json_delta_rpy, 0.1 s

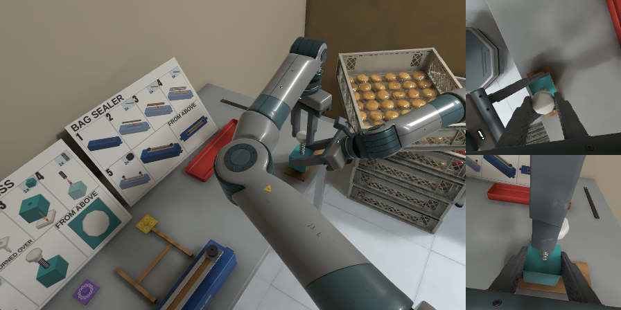R 682 -22 61, 73 33 -60, 41 -91 0, 57. L 679 -23 143, 0 0 -100, 99 17 0, 41. Camera 180 427 782, 63 -28 -72, -51 -85 -11

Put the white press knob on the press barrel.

{"right": {"grip": 0.38}, "left": {"position": {"x": 0.1, "y": 0.6, "z": -0.6}, "grip": 0.30}}
